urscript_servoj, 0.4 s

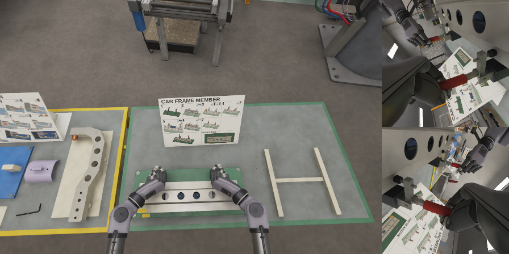R joints -24 -3 111 70 -42 -158, 412 -118 210, 95 3 -30, -3 100 1, 0, tips 16 45 122, 21 54 126, 5 44 122, -12 43 55, -28 40 51. L joints -26 0 112 72 -38 -157, 405 144 208, 95 3 -31, -3 100 0, 0, tips 15 -43 122, 21 -51 125, 5 -44 121, -12 -43 56, -28 -40 51. Torso joints 713. Base. Head 0 64. Camera 223 0 986, 44 0 -90, 0 -100 0
servoj([-0.4178, -0.0485, 1.9350, 1.2242, -0.7304, -2.7532]) # right
rq_move(255) # right
set_thumb([0.016, 0.045, 0.122]) # right
set_index([0.021, 0.054, 0.126]) # right
set_middle([0.005, 0.044, 0.122]) # right
set_ring([-0.012, 0.043, 0.055]) # right
set_little([-0.028, 0.040, 0.051]) # right
servoj([-0.4539, -0.0019, 1.9540, 1.2521, -0.6546, -2.7352]) # left
rq_move(255) # left
set_thumb([0.015, -0.043, 0.122]) # left
set_index([0.021, -0.051, 0.125]) # left
set_middle([0.005, -0.044, 0.121]) # left
set_ring([-0.012, -0.043, 0.056]) # left
set_little([-0.028, -0.040, 0.051]) # left
set_torso([0.713])
set_base([0.000, 0.000, 0.0000])
set_head([-0.0009, 1.1161])

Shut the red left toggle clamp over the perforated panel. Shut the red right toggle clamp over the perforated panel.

servoj([-0.4212, -0.0470, 1.9416, 1.2151, -0.7351, -2.7427]) # right
set_thumb([0.018, 0.068, 0.111]) # right
set_index([0.020, 0.036, 0.118]) # right
set_middle([0.005, 0.037, 0.117]) # right
set_ring([-0.012, 0.042, 0.056]) # right
set_little([-0.027, 0.040, 0.051]) # right
servoj([-0.4574, -0.0082, 1.9563, 1.2427, -0.6553, -2.7309]) # left
set_thumb([0.018, -0.067, 0.111]) # left
set_index([0.020, -0.037, 0.118]) # left
set_middle([0.005, -0.038, 0.118]) # left
set_head([0.0016, 1.1163])
